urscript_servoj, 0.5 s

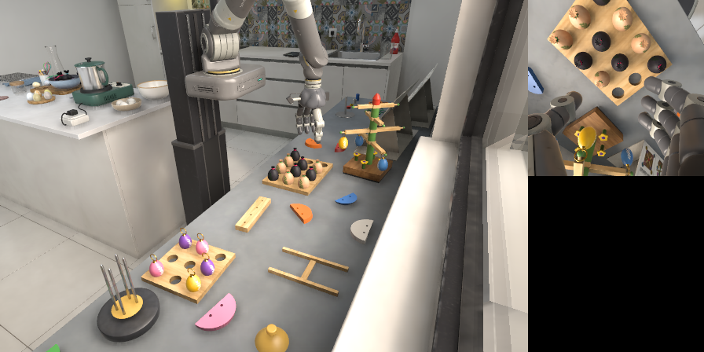R joints 31 47 55 140 -92 45 -55, 381 110 972, 2 -3 -100, -69 72 -3, 87, tips 0 -62 176, 30 48 178, 0 48 178, -30 48 178. Torso joints 921. Base. Camera 839 -1044 1451, -45 76 -48, 87 49 -3
servoj([0.5487, 0.8148, 0.9605, 2.4426, -1.6086, 0.7905, -0.9652])
rq_move(110)
set_thumb([0.000, -0.062, 0.176])
set_index([0.030, 0.048, 0.178])
set_middle([0.000, 0.048, 0.178])
set_ring([-0.030, 0.048, 0.178])
set_torso([0.921])
set_base([0.000, 0.000, 0.0000])

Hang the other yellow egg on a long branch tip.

servoj([0.8262, 0.7761, 0.9109, 2.4722, -1.5803, 0.7056, -0.8813])
rq_move(163)
set_thumb([0.000, -0.042, 0.177])
set_index([0.030, 0.034, 0.178])
set_middle([0.000, 0.034, 0.178])
set_ring([-0.030, 0.033, 0.178])
set_base([0.000, 0.000, -0.0001])
